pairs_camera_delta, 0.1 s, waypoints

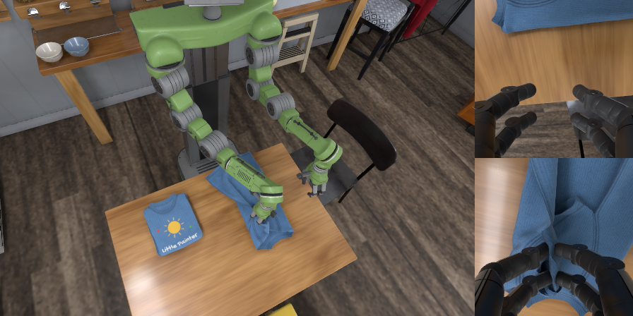R 104 249 1174, -6 50 87, 74 -56 37, 0, tips 19 -9 145, 18 7 143, -18 7 143, -18 -8 144. L 312 123 1151, -2 58 82, -27 -79 55, 40, tips 18 28 147, 18 -28 146, -18 -28 146, -18 28 146. Base. Camera 1205, 6 -50 -86

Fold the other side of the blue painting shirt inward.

R: position x=+12 y=+3 z=+16 rotation rx=+0.1 ry=-1.7 rz=-3.4 thumb thumb_x=+0 thumb_y=+22 thumb_z=-12 index index_x=+0 index_y=-28 index_z=-18 middle middle_x=+0 middle_y=-29 middle_z=-18 ring ring_x=+0 ring_y=+31 ring_z=-19 | L: position x=-1 y=+1 z=+0 rotation rx=-0.4 ry=+0.1 rz=+0.4 grip=-1 thumb thumb_x=+0 thumb_y=+0 thumb_z=+0 index index_x=+0 index_y=+0 index_z=+0 middle middle_x=+0 middle_y=+0 middle_z=+0 ring ring_x=+0 ring_y=+0 ring_z=+0 | base forward=-1 left=+0 turn_left=+0.0
